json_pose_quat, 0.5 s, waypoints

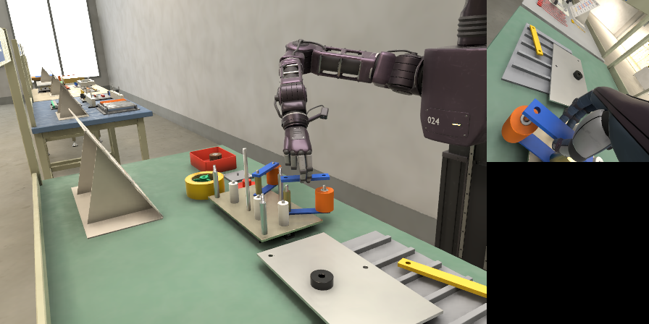R 455 -115 120, -1 1 -100, 49 87 0, 19, tips 13 23 105, 20 54 106, 6 54 105, -8 35 47, -18 35 43. Base. Camera 968 615 445, -42 -86 -30, -89 46 -7
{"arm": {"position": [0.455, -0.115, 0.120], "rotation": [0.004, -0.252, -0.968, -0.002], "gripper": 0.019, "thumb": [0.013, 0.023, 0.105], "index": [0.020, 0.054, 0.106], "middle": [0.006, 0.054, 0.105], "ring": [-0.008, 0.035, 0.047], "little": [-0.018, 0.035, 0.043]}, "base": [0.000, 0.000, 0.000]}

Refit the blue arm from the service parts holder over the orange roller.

{"arm": {"position": [0.454, -0.114, 0.111], "rotation": [0.005, -0.256, -0.967, -0.003], "gripper": 0.004, "thumb": [0.016, 0.046, 0.097], "index": [0.018, 0.043, 0.102], "middle": [0.005, 0.044, 0.101], "little": [-0.018, 0.035, 0.042]}}
